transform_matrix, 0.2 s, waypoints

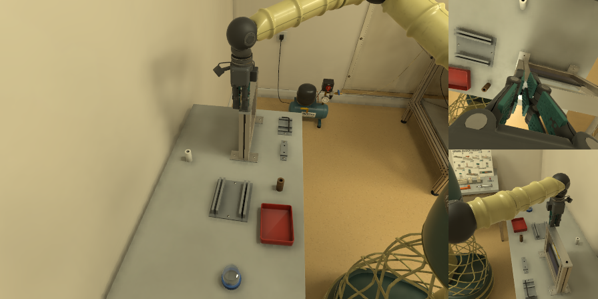R 770 -212 260, 0 0 -100, 15 -99 0, 8. Base. Camera 530 510 799, 28 -65 -71, -93 -36 -3
matrix: 0.989 0.147 0.003 0.770 0.147 -0.989 -0.004 -0.212 0.002 0.005 -1.000 0.260; gripper: 0.008
base: 0.000 0.000 0.000

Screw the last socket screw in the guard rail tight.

matrix: 1.000 -0.005 0.002 0.770 -0.005 -1.000 -0.004 -0.214 0.002 0.004 -1.000 0.260; gripper: 0.000
